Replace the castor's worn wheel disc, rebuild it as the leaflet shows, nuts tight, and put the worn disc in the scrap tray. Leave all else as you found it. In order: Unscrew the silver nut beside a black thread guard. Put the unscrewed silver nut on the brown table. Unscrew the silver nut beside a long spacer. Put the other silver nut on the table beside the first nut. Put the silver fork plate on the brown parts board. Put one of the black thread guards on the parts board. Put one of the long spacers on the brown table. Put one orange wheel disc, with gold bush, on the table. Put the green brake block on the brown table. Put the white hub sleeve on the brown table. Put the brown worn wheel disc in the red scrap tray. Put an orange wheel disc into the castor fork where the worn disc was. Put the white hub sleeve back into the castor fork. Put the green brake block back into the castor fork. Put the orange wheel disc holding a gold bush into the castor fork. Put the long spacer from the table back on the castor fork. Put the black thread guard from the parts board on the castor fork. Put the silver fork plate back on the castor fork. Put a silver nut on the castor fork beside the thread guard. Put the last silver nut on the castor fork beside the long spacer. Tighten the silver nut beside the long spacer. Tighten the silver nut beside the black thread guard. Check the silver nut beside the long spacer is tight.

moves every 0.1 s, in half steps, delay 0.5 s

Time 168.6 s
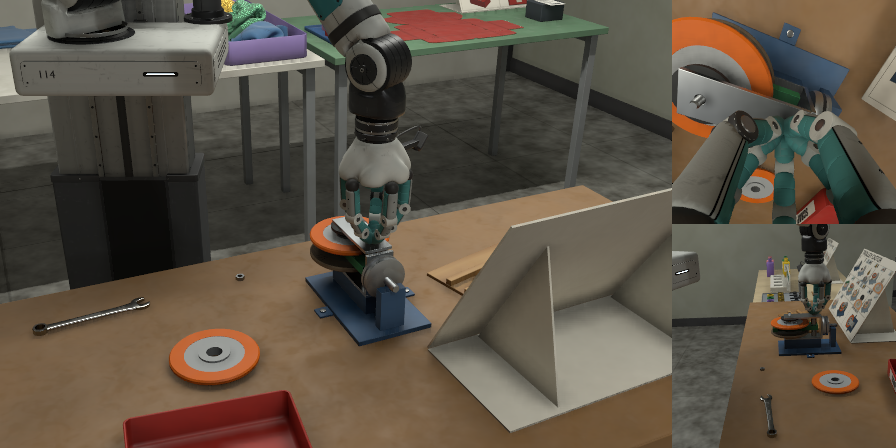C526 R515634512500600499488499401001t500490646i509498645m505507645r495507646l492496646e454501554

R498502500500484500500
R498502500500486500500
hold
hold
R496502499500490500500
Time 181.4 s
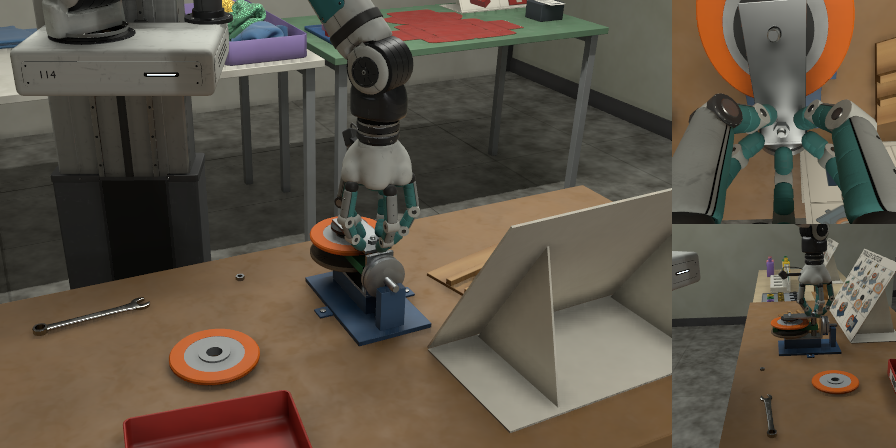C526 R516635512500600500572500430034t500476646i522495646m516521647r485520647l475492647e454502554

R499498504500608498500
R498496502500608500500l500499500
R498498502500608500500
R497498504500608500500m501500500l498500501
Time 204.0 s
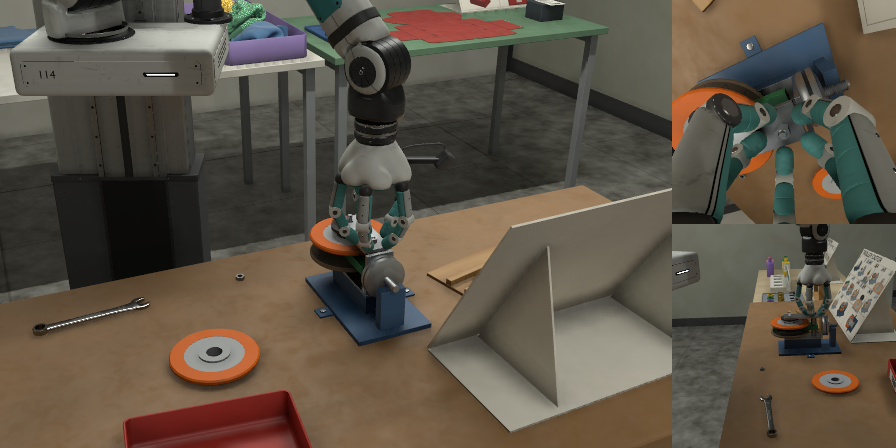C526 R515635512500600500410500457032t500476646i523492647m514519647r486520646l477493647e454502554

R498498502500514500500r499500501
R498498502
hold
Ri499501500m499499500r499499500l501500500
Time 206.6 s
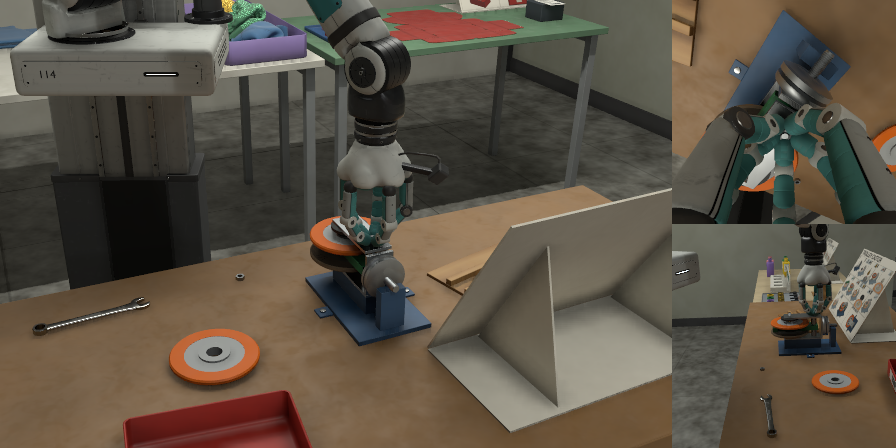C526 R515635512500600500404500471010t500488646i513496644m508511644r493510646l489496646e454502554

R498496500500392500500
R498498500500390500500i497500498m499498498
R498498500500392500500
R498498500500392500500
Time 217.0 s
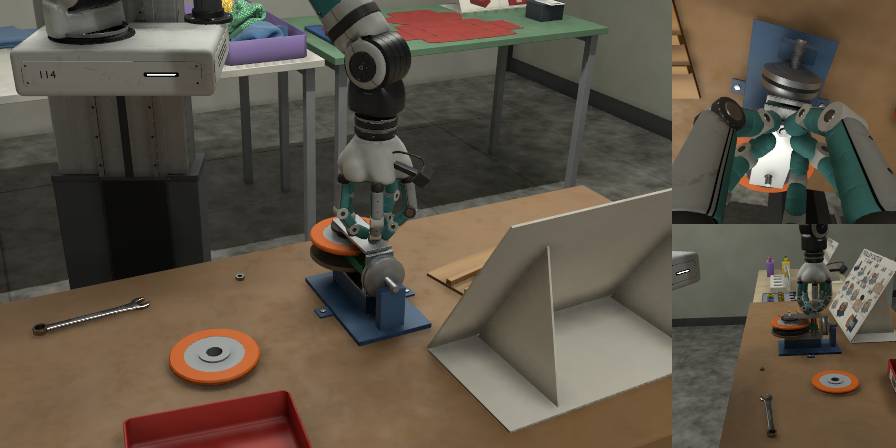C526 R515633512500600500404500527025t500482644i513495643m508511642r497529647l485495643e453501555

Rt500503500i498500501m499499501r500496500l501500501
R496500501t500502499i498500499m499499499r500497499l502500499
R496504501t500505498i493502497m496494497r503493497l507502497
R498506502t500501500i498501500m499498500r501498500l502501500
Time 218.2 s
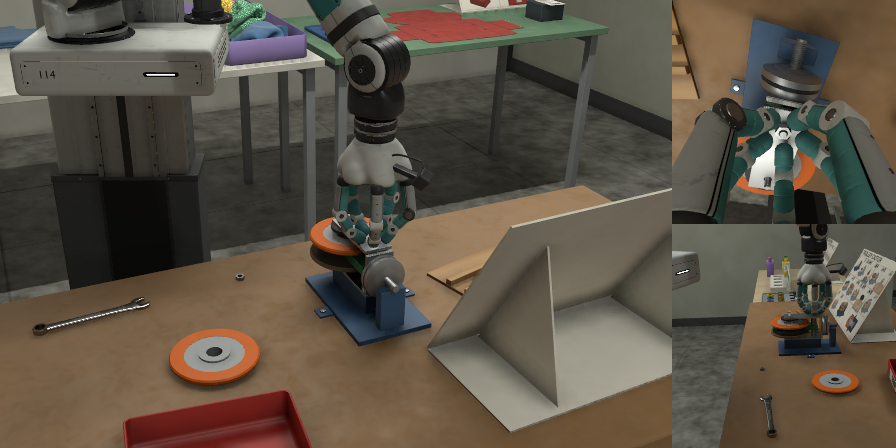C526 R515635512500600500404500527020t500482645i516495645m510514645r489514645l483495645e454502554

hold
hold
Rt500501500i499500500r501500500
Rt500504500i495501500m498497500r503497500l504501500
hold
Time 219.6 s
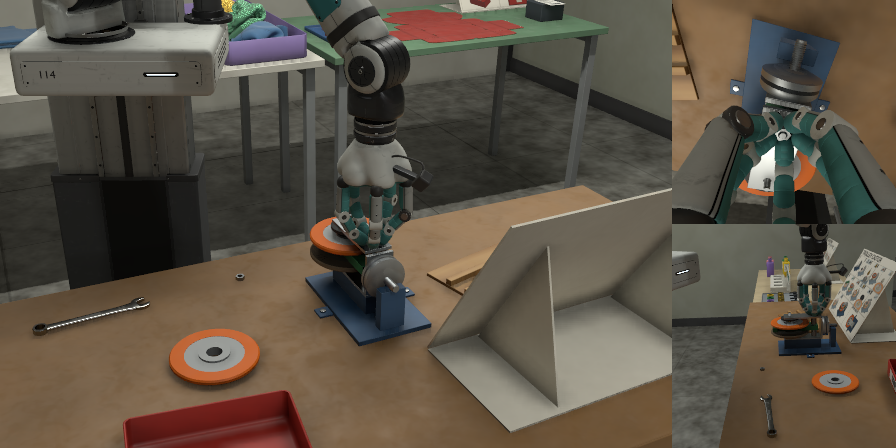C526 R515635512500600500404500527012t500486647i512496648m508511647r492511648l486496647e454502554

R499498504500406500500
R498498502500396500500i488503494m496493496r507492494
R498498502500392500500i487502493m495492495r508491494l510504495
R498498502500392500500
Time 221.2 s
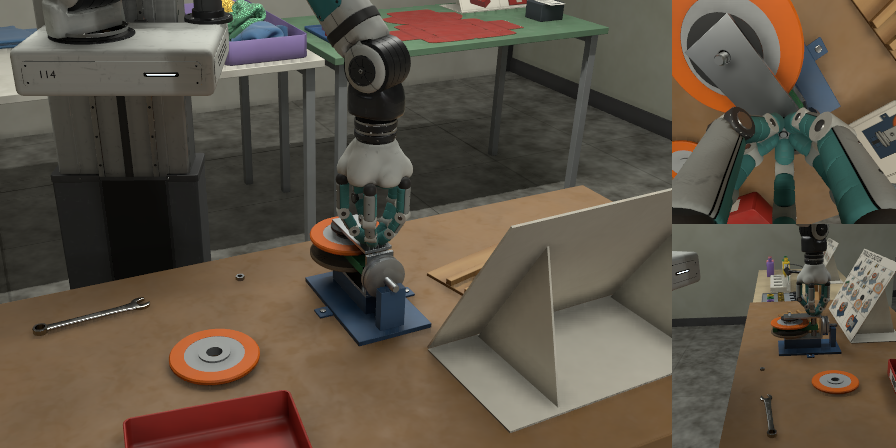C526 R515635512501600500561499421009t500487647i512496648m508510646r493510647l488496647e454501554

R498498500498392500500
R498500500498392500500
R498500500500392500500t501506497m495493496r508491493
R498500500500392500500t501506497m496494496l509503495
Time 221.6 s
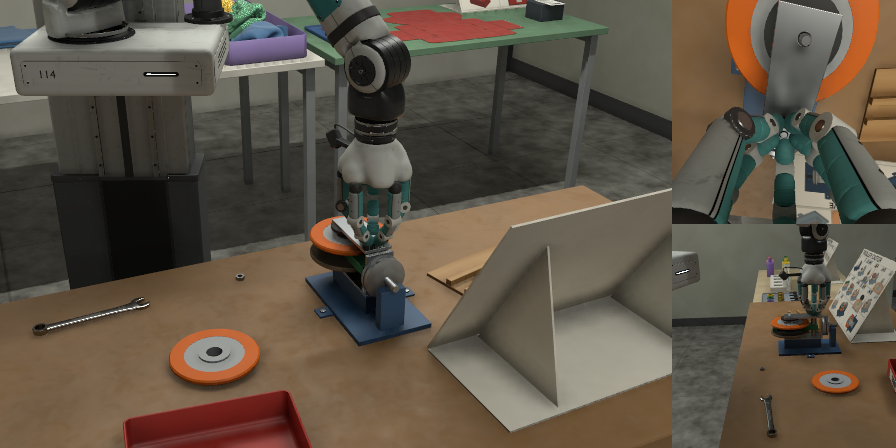C526 R515635512500600500599500488009t500487646i512497648m508510646r493510647l488497647e454502554

R498500500498392500500
R498500502498392500500
R498498502500392500500
R498498500500392500500
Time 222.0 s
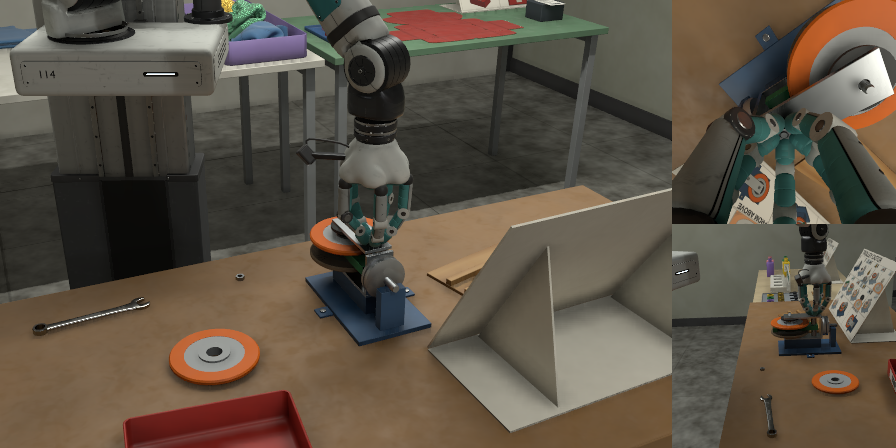C526 R515635512500600500578500563009t500487646i512497648m508511647r494511647l488497646e454502554

R498498500498396500500
R498498500498412500500
R500498500500436500500t501505497i485504491r508490493l509501495
R498498500500464500500
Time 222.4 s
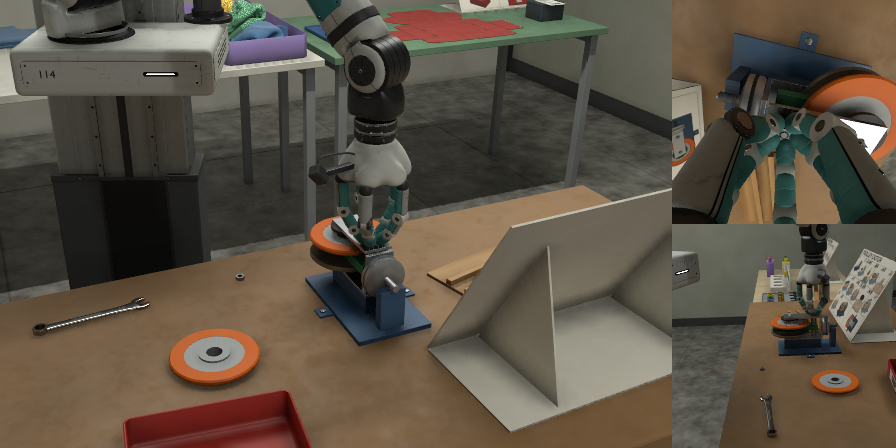C526 R515635512500600500509500600010t500487646i512497648m508511646r494511647l488497646e454502554

hold
hold
Rt501504498i488503493m496495497r506492494l508501496
Rt500502499i495501498m499498499r502497498l503500499
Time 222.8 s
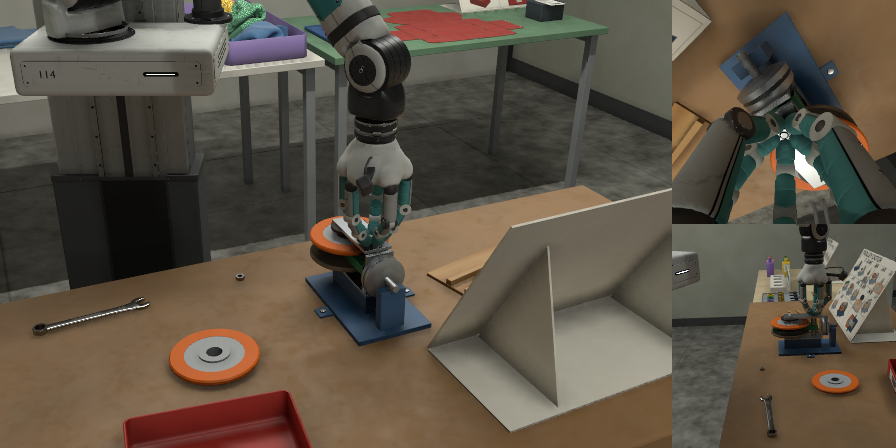C526 R515635512500600500448500585010t500487646i512497648m508511647r494511647l488498646e454502554

Rt500499500i501500500m501500500r500501500l499500500
Rm501500500
R500498502t500499500m501501500r500500499
Rt500499500i501500500r500500499l499499500
Rt500497500i502499500m502502500r498502500l497499500
R498498502t500494500i507497499m504505499r495505500l495497500
Rt500495500i506497499
Rm502502500r497502499
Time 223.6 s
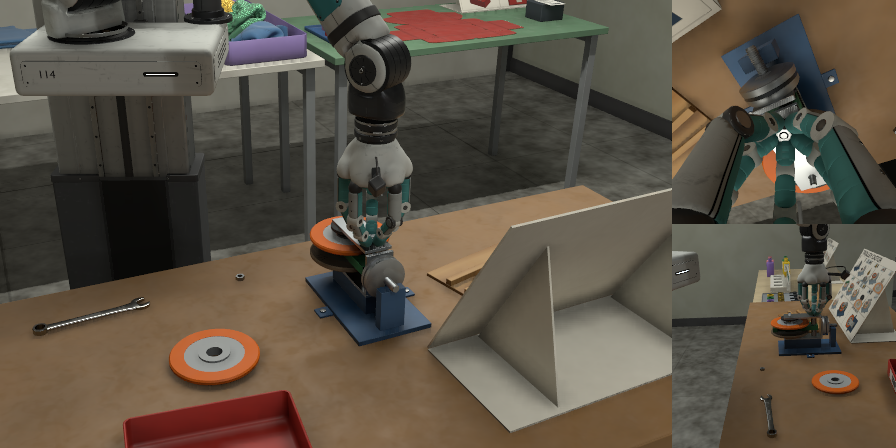C526 R515634512500600500443500582013t500486646i514497648m509513647r493513647l486497647e454502554

R498498502500502500500i502498500
R498496502500520500500i500499500r500499500
R497496504500542500500
R495498503500570500500
R496498501500594498500
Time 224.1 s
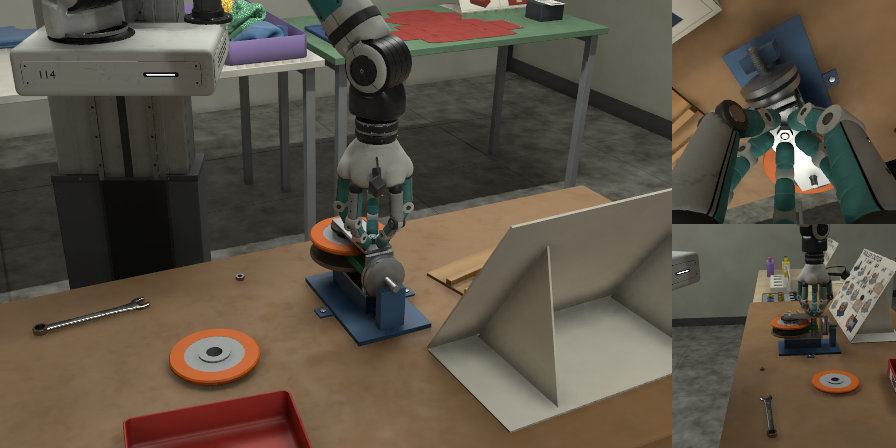C526 R516635511500600500443500582024t500480646i519495647m512517646r488517647l482495647e454502554

R498498500500606498500
R498498502500608500500
R498498502500608500500
R497498504500608500500
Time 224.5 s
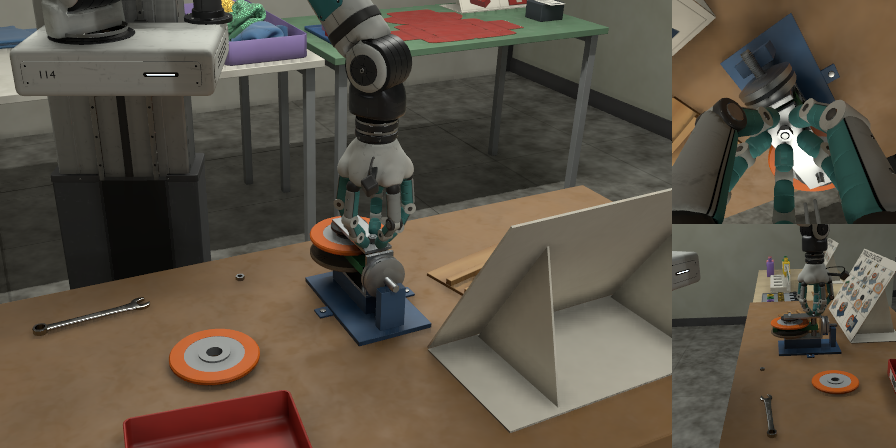C526 R515634512500600500462500593024t500480646i520494647m512516647r488517647l481494647e454502554

R497498504500608500500
R498498502500606500500
R498498502500606500500
R497500504500608500500
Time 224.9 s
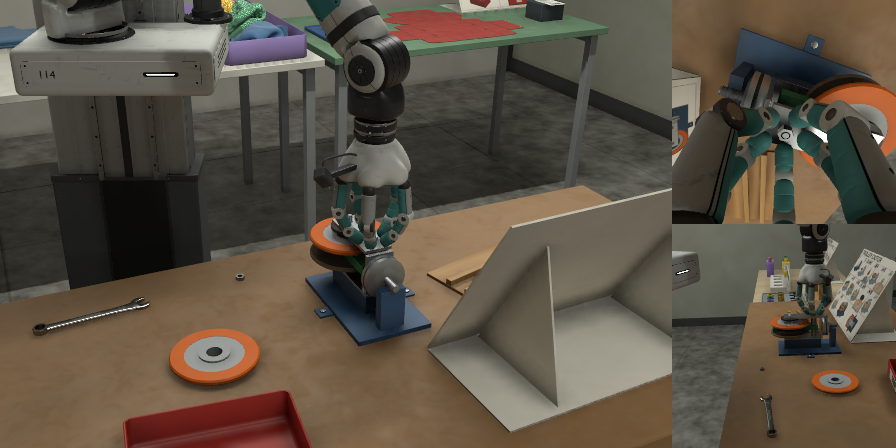C526 R515635511500600500538500593024t500480646i520494647m512516647r488516647l481494647e454502554

R497500504500608500500
R497500504500608498500
R498498502500608498500
R498498502500608500500l500499500
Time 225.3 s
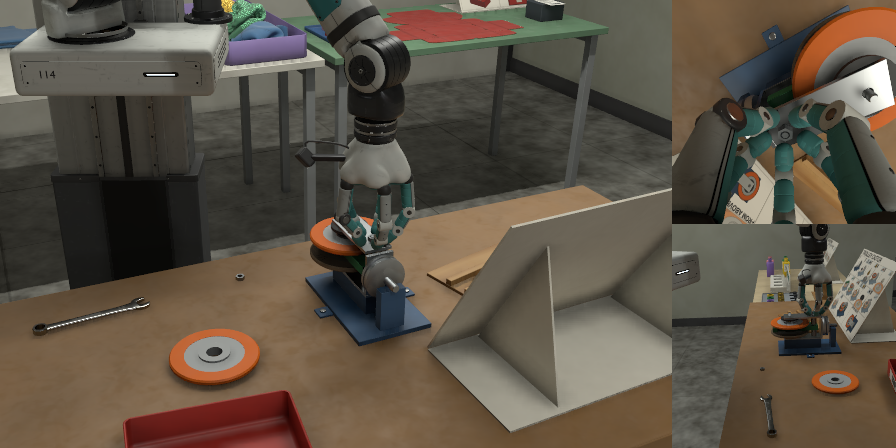C526 R515635511500600500593500538024t500480646i520494647m512516647r488516647l481494647e454502554

R500498502500608500500
R500498502500606500500
R498498502500606498500
R496496501500608498500
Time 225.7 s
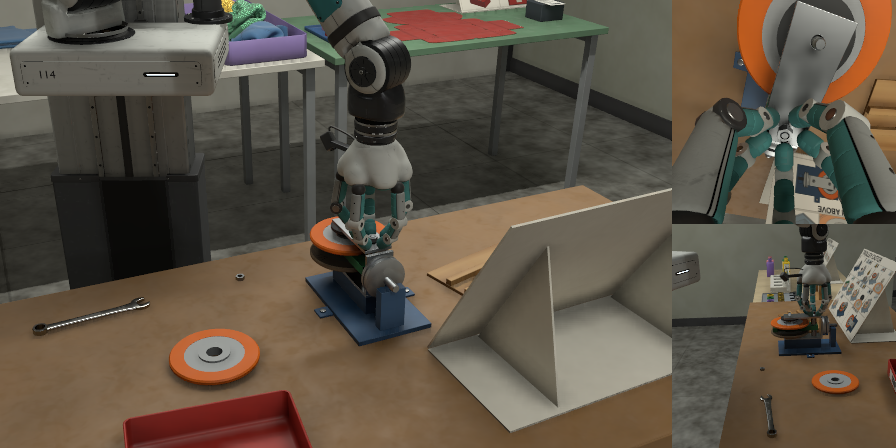C526 R515635512500600500591500459024t500480646i519494647m512516647r488516647l481494647e454502554

R496496501500608500500
R498496502500608500500
R498498502500608500500
R498498502500608500500
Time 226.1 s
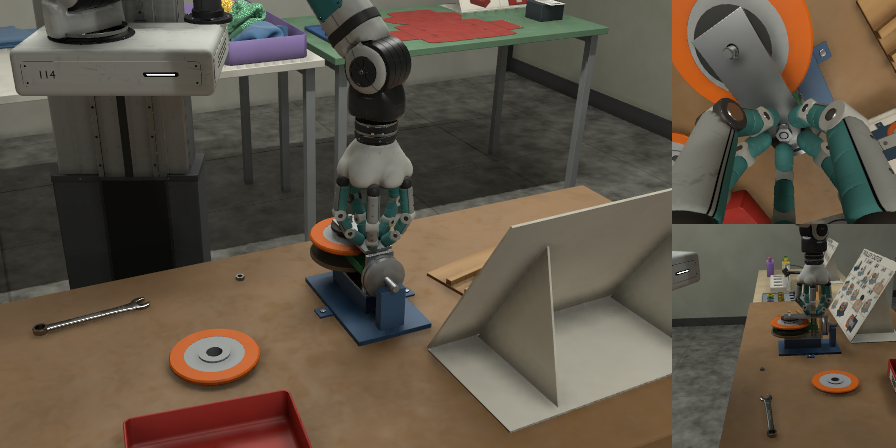C526 R515635512500600500535500406024t500480646i519494647m512516647r488516647l481494647e454502554

R500498502500606500500
R499498504500606500500
R497498504500608500500
R497498504498606500500
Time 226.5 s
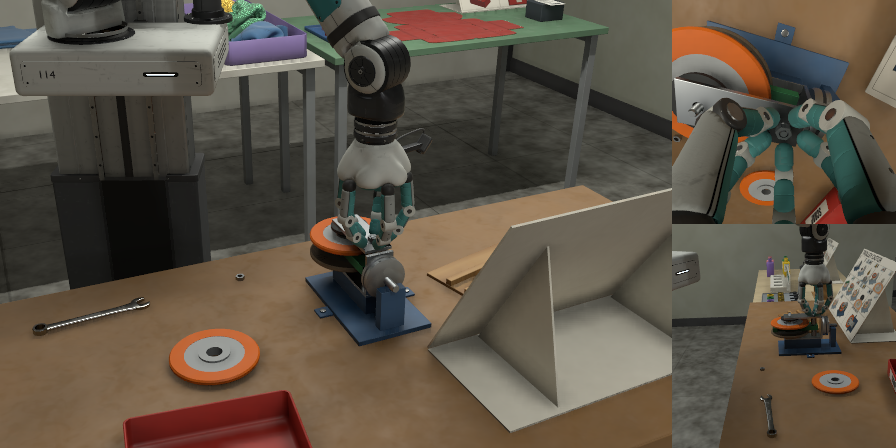C526 R515635512500600500457500410024t500480646i519494647m512516647r488516647l481494647e454502554

R498498502498588500500
R497498504500564498500
R498498502500536498500
R498496502
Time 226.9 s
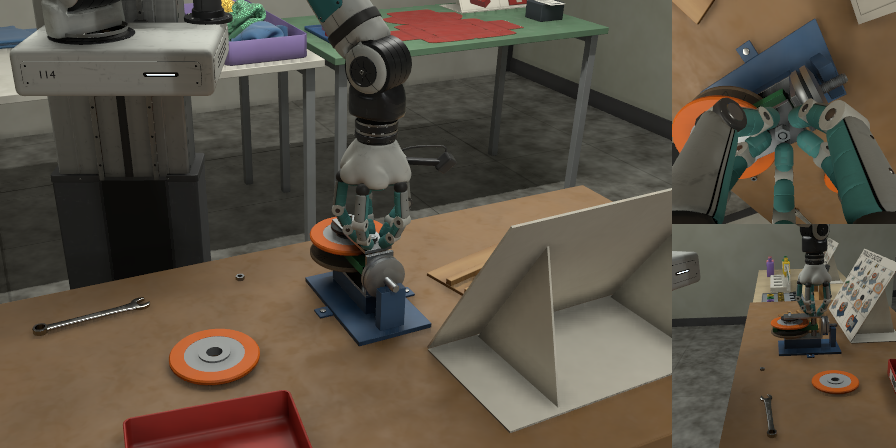C526 R515635512500600500405500468024t500480646i519494647m512516647r488516647l481493647e454502554

hold
hold
Rt500501500i498501500m499499500r501499500l501501500
Rt500504500i495502500m497496500r503496500l505502500
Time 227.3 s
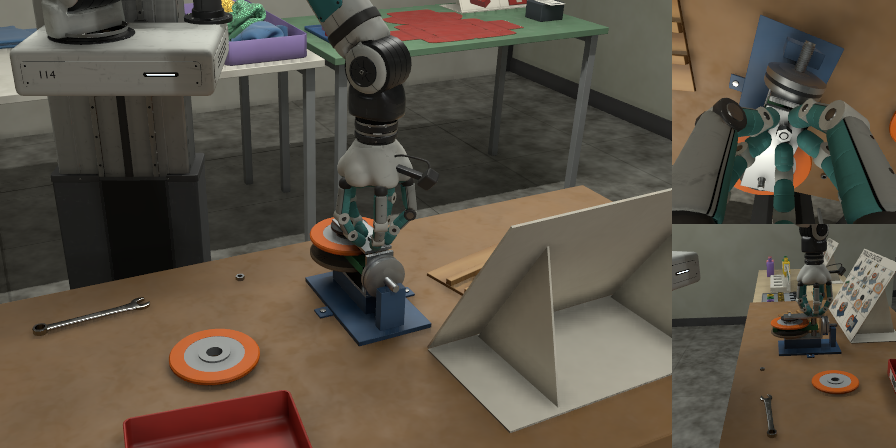C526 R515635512500600500403500525024t500480646i519494647m512516647r488516647l481494647e454502554

Rt500504500i495502500
Rt500505500i494502500m497496500r503495500l505502500
Rt500505500i494502500m497496500r503495500l506502500
Rt500505500i494502500m497496500r503495500l506502500
Rt500499500i499500499m497496500r501499499l501500499
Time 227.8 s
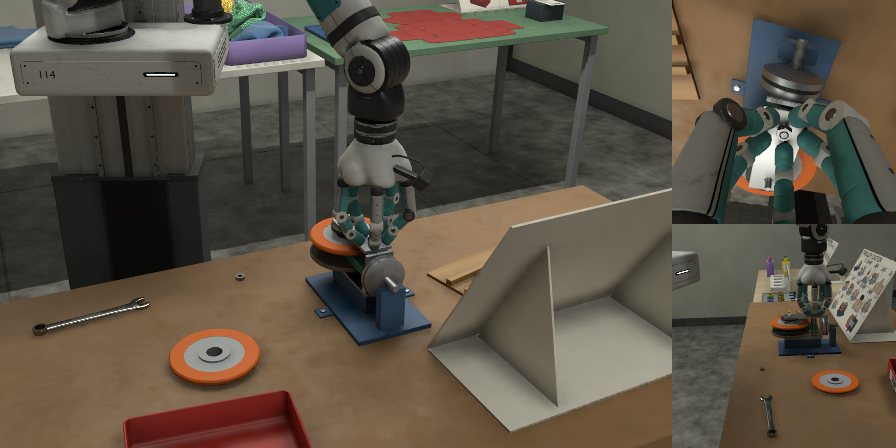C526 R515635512500600500404500527023t500481646i518494647m512516647r489516647l482494647e454502554

Rt500502499i495501497m498497498r503496497l505502497
Rt500506497i490503494m495493495r506492494l510503494
Rt500508496i488504494m494492494r507490494l512504494
R498498502500498500500i489504494l512504493
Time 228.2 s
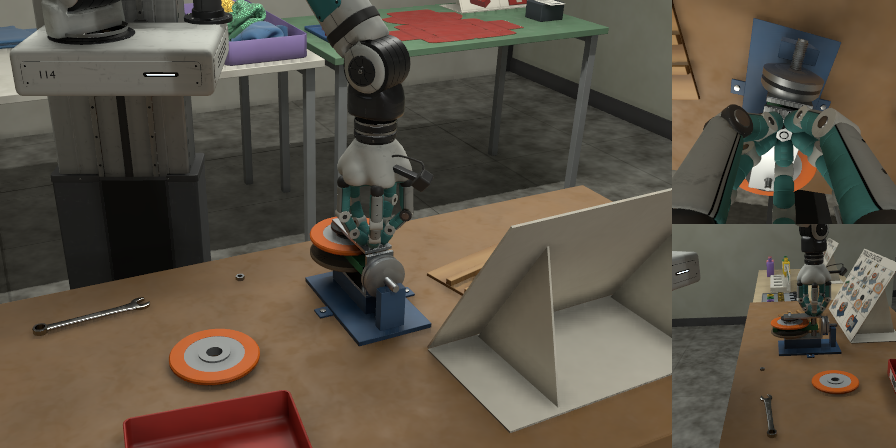C526 R515635512500600500404500527012t500486647i513496648m508511647r492511648l487496648e454501554

R497498504500480500500r506491494
R497498504500458500500
R497498504500428500500i489503494l511504494
R497498504500406500500
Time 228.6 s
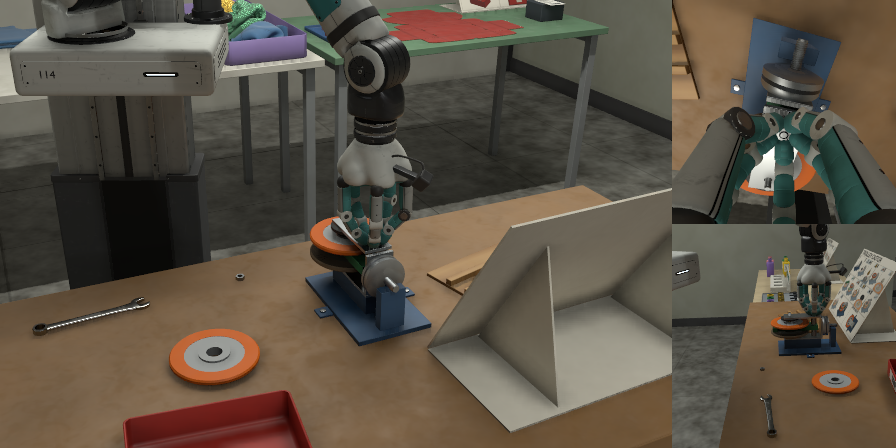C526 R515635512500600500404500527009t500487647i512496647m508510647r493511647l487496647e454502554

R498496502498396500500
R498496502498392500500r504490495
R498498502500392500500
R498498502500392500500
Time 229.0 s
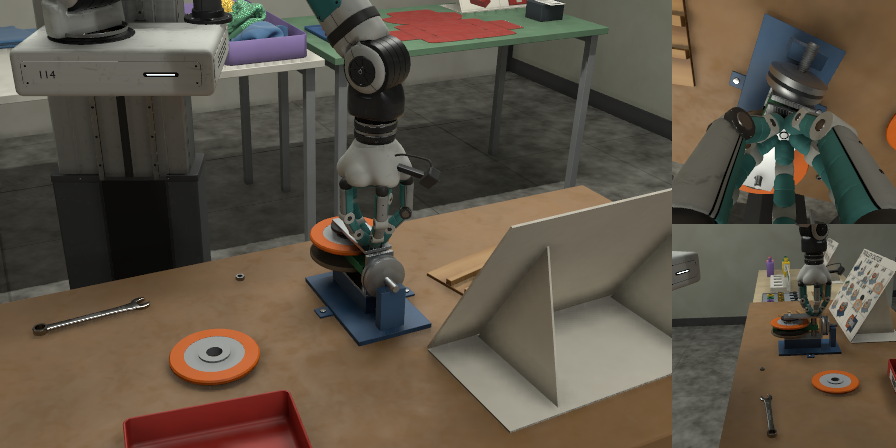C526 R515635512500600500400500497009t500487646i512497647m508510647r493511647l488496647e454502554

R498498502500392500500
R498496502500392500500
R498496502500394500500
R498496502500394500500
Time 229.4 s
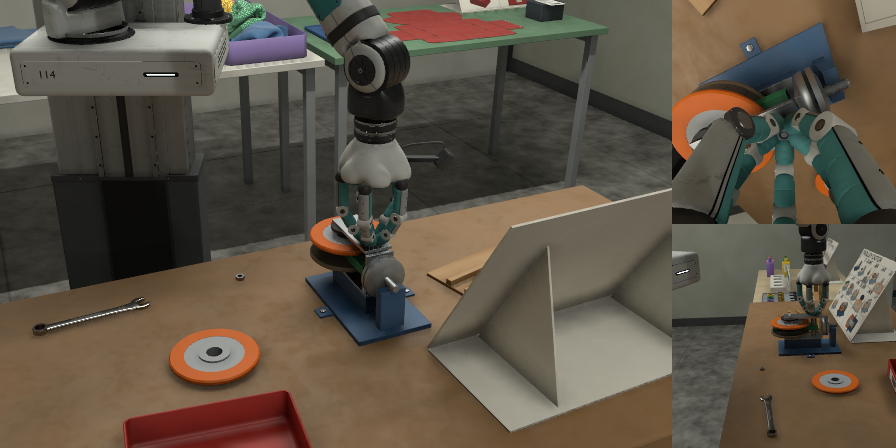C526 R515635512500600500432500427009t500487646i512497647m508510647r493511647l487496647e454501554

R498498500500392500500
R498498500498392500500
R498498500498392500500
R498496500500392500500
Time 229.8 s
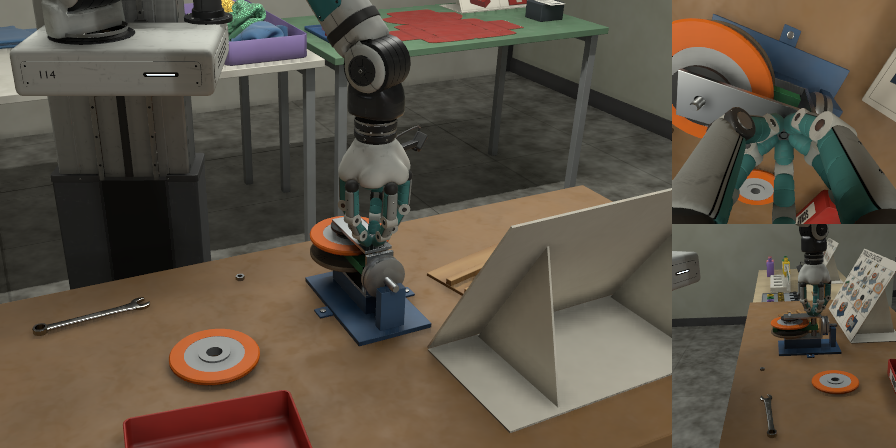C526 R515635512500600500505500400009t500487646i511497647m507510647r492511647l487496648e454501554

R498496500500392500500
R498496502498392500500
R498496502498392500500
R498498502500394502500
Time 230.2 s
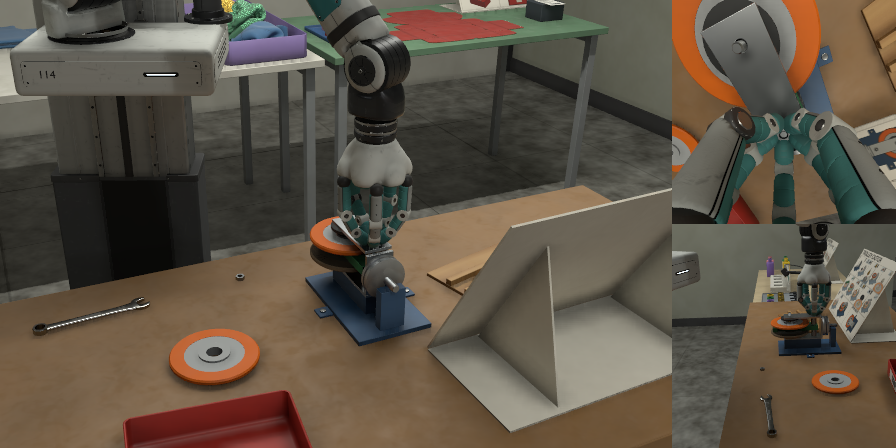C526 R515635512501600500575499434009t500487647i511496647m507510647r493510647l487496648e454501554

R498498502500394502500i489502494m494494495l512503493
R498498502500392500500
R498498502500392500500
R498498502500392500500
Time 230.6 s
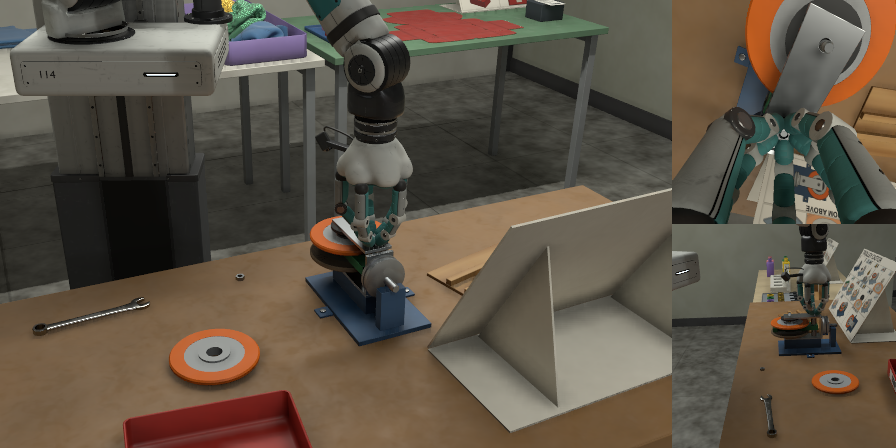C526 R515634512501600500600499508009t500487647i511496647m507510647r493510647l487496648e454501554

R498496502500392500500
R498496502500392500500
R498496500498392500500
R498496502498396500500
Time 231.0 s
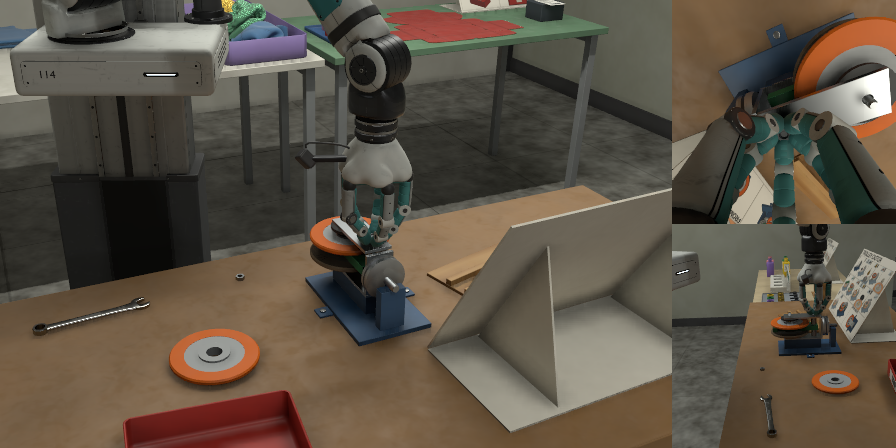C526 R515634512500600500564500577009t500487646i511496647m507510646r493510647l488496647e454502554

R498496502500414500500
R498496502500436500500m495494496r504489494l512504494
R498496502500464500500
R497496504500486500500
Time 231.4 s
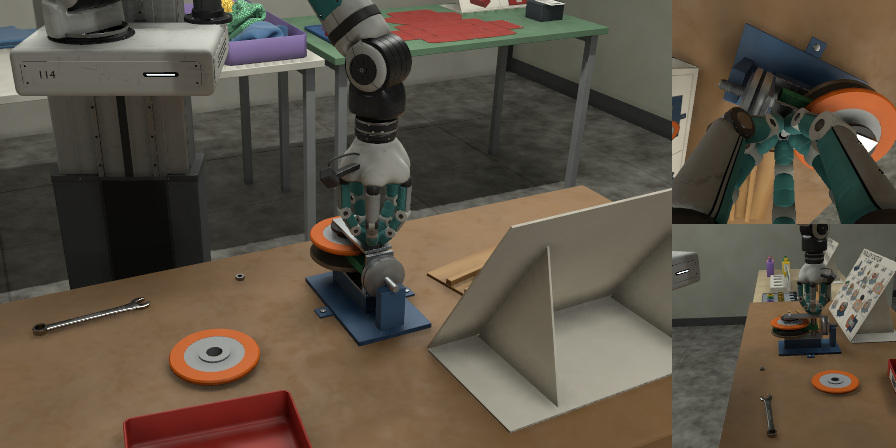C526 R515634512500600500489500599009t500487646i511496647m507510646r492510647l487495647e454502554

hold
hold
R498496502i490501495m496494496r505490494l512505493
R498494502
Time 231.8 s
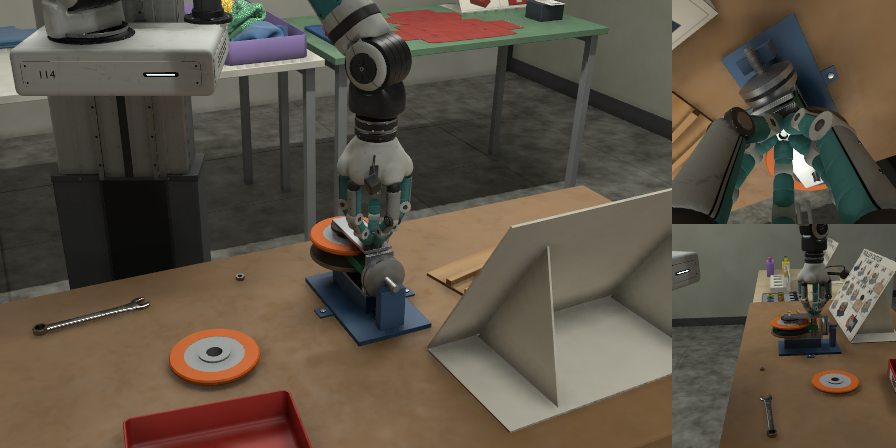C526 R515634512500600500444500583009t500487646i511496647m507510646r492510647l487495648e454501554

R496490501
R495484503
R498478502500504498500
R498476502500506498500
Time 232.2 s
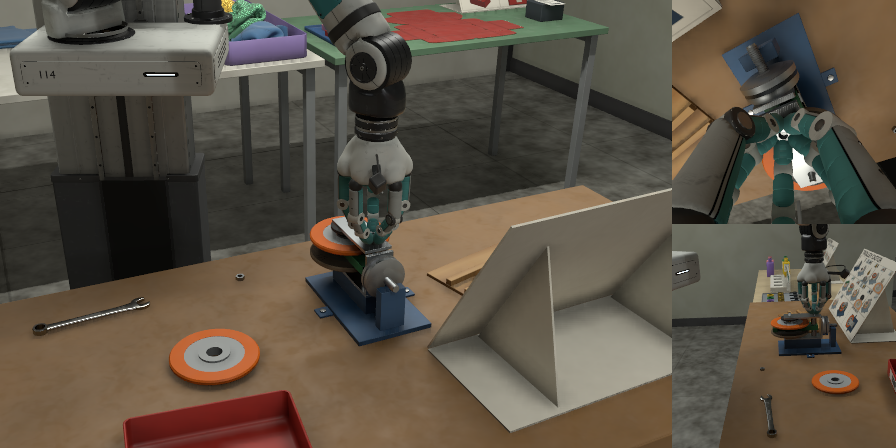C526 R515634512500600500442500582009t500487647i511496647m507510646r492510647l487495648e454501555

R492474503500512500500
R483472504500516500500
R471476504500522500500
R463484505500528500500
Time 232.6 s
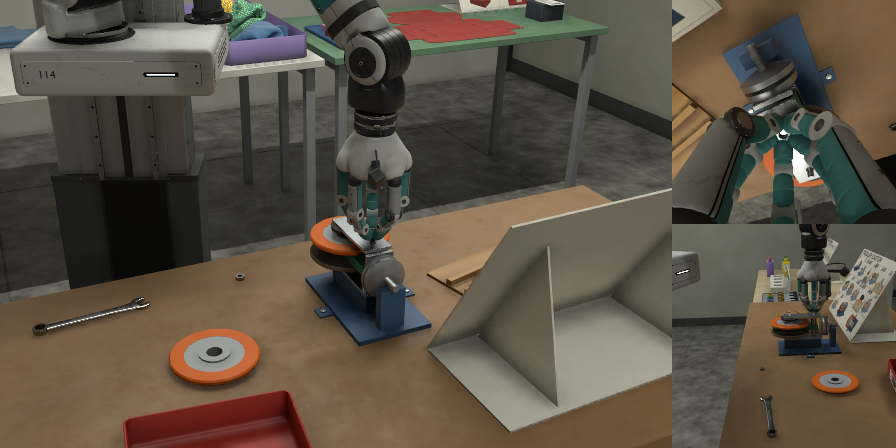C526 R515631512500600500443500582009t500487647i511496647m507510646r492510647l487496648e452499555

R454492508500532500500m496495497l513504492
R448498511500534500500
R440502512500536500500
R436504509500536502500
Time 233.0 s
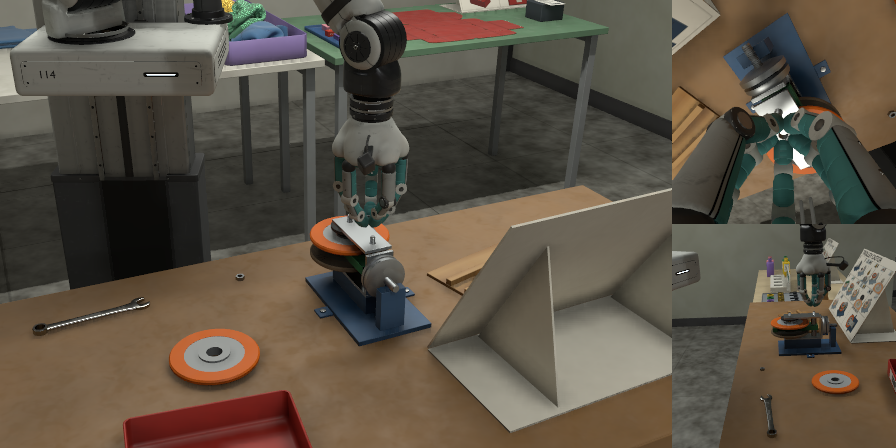C526 R512626512500600500453500588009t500487647i511496647m507510646r492510647l487496648e449495557

R436504509500536502500
R438500511500536500500
R438500511500536500500
R440500512500536500500
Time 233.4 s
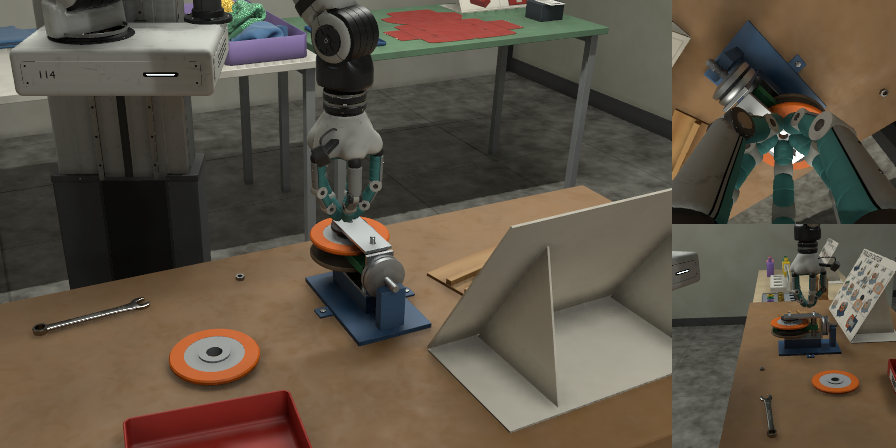C526 R502626514501600500477500597009t500487646i511496647m507510647r492510647l487496647e444490558

R444502512500536500500
R446506511500536500500
R446512509500536500500
R446520509500536500500
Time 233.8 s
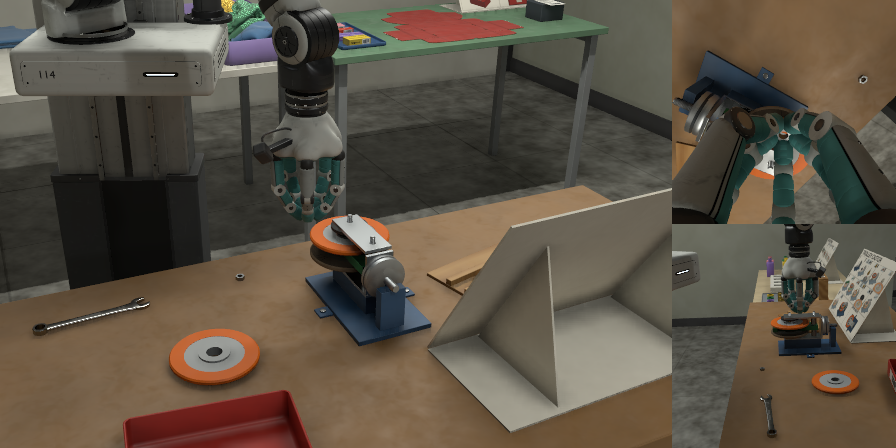C526 R488626515500600500504500600009t500487646i511496647m507510647r492510647l487496647e438486559

R450530509500534502500
R456536508500536502500
R469546506500536500500
R477552505500536500500
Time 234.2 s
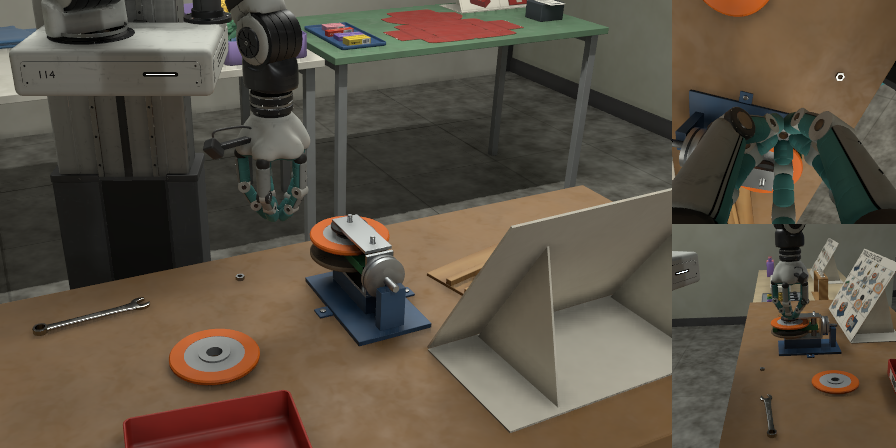C526 R477628517501600500531500595009t500487646i511496647m507510647r492510647l487496647e433483559

R485554504500536500500
R490552503500536500500
R493550503500536500500
R497546504498534500500
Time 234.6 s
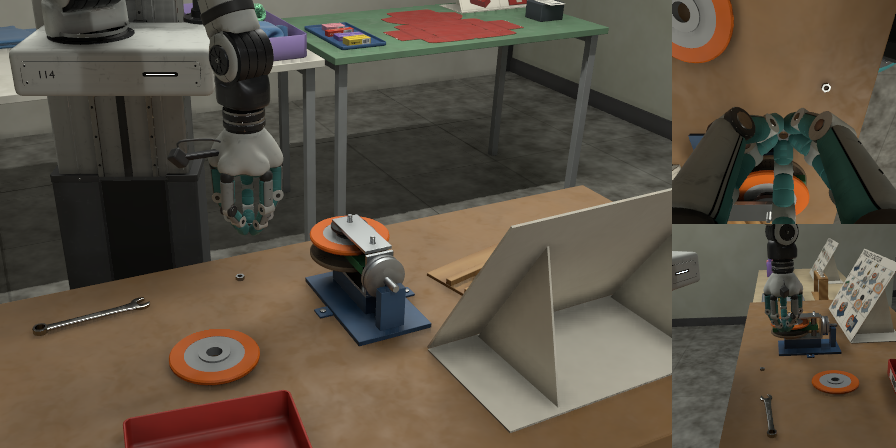C526 R468636519500600500555500584009t500487646i511496647m507510647r492510647l487496647e433485555

R499540504498532500500
R502534502500528500500
R502530502500524498500
R502526502498518498500
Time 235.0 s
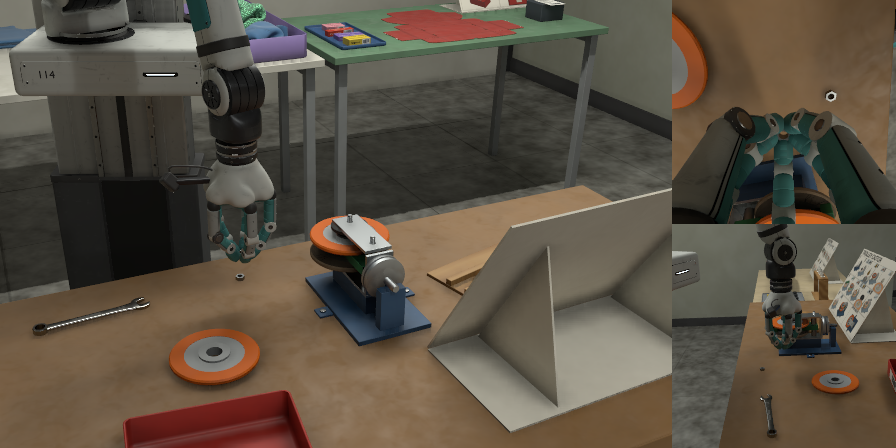C526 R466648519500600500575500566009t500487646i511496647m507510647r492510647l487496647e438492549

R500522502498512500500
R497518504500508500500
R498514502
R496508501
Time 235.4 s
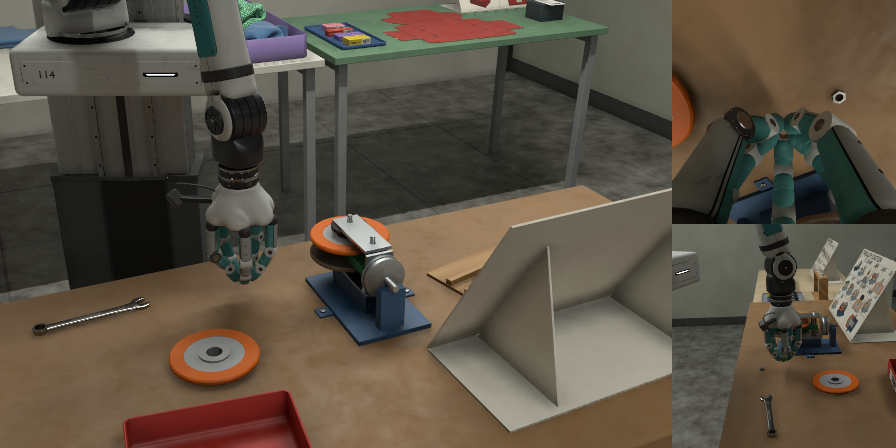C526 R466656519500600500588500548009t500487646i511496647m507510647r492510647l487496647e442498545

R498504502
hold
hold
hold
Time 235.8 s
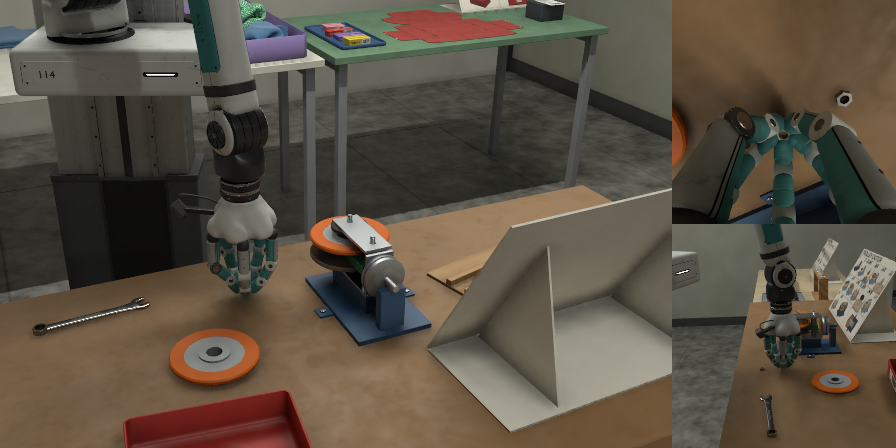C526 R467661519500600500591500542009t500487646i511496647m507510647r492510647l487496647e444502543

R498498502t499507496i491501495r506490493l513505492
R498502502
R498504502
R498506502
R498504502
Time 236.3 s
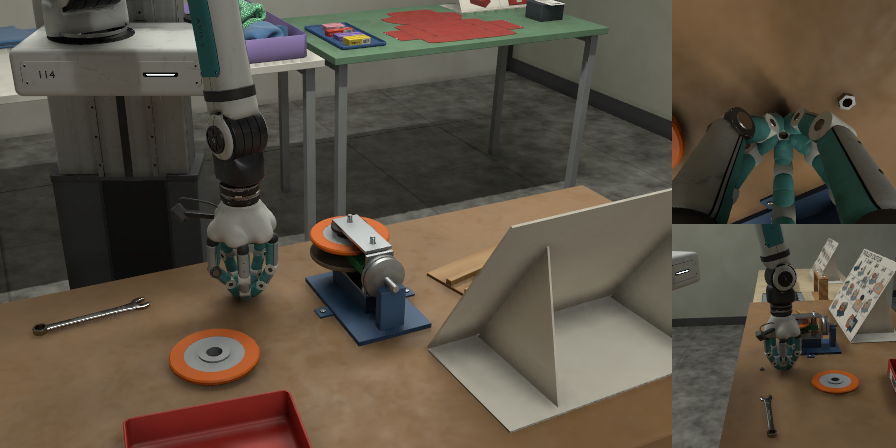C526 R467662519500600500591500542009t500487646i511496647m507510647r492510647l487496647e444502543

R496504501
R496504501t499507496m496496497r504489494
R498504502
R498498502
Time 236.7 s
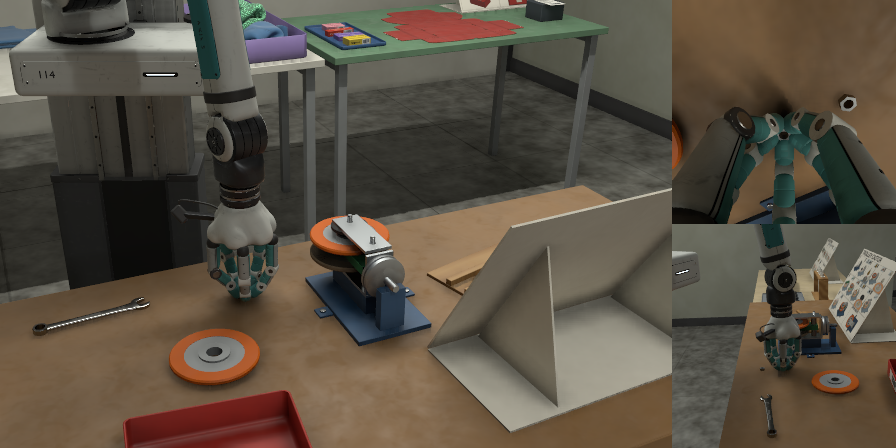C526 R466663519500600500591500542009t500487646i512496647m508510647r493510647l488496647e445503542

hold
hold
hold
hold
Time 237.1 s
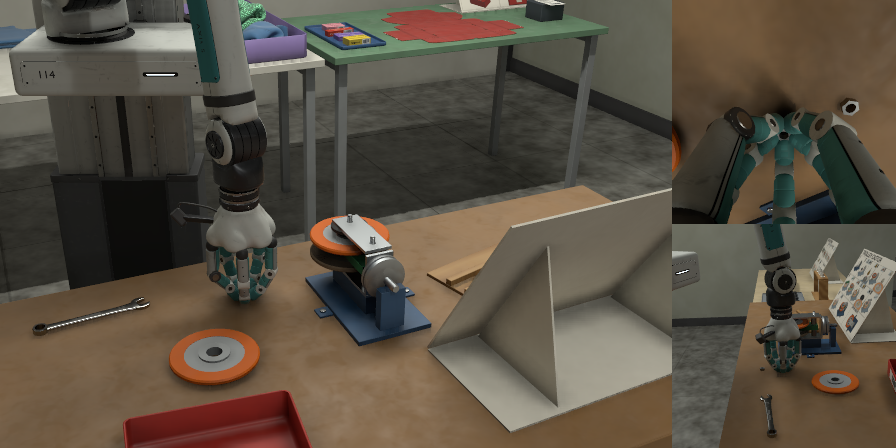C526 R466664519500600500591500542009t500487646i512496647m508510647r493510647l488496647e445504542

hold
Rt499505498i493501497r503492496l509503495
Rt500502499i498501499m499499499r501497499l503501499
Rt500499500i501500500m500501500r500501500l499500500
Rm501501500
Rr499500500
Rt500499500i501499500m501501500r499500500l499500500
Rt500497500i503499500m502502500r498502500l497499500
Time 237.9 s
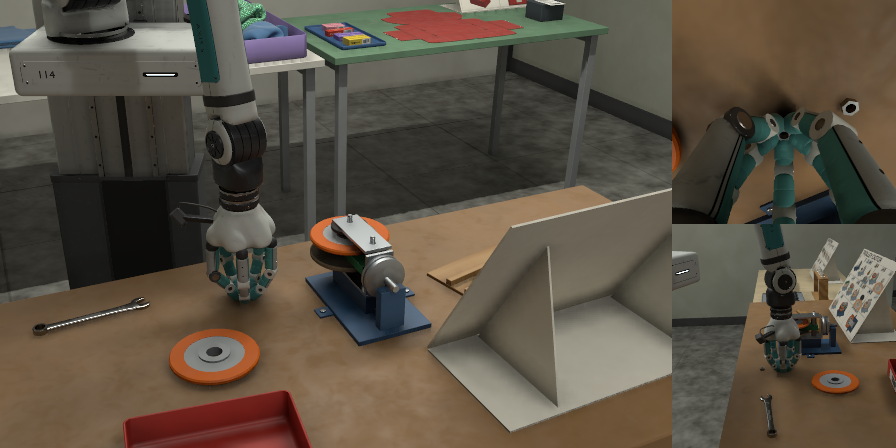C526 R466664519500600500591500542010t500487647i512496647m508510647r492511647l487496647e445504542

Rt500495499i505498499m502503500r496504499l495498499
Rt500497500m502503500
Rt500499500
Rt500499500i503499500m501502500r499502500
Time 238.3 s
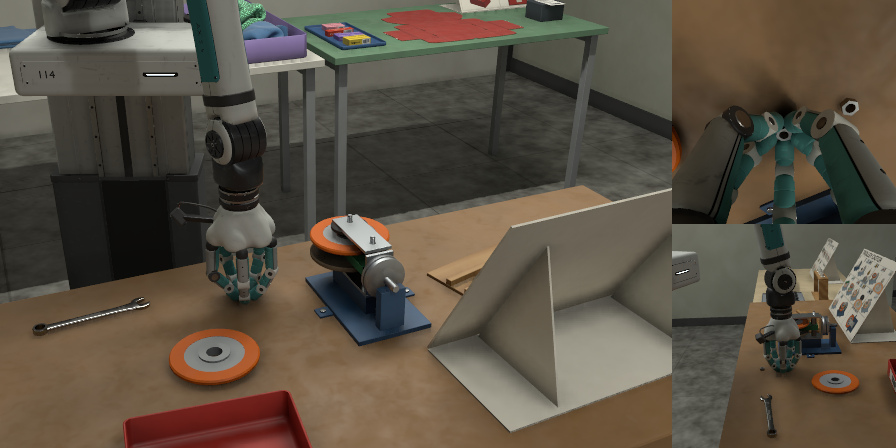C526 R466664519500600500591500542012t500486647i513496647m509511647r492512648l486496648e445504542

R498496502t500496500i504499500m502504500r498503500l497499500
hold
hold
hold
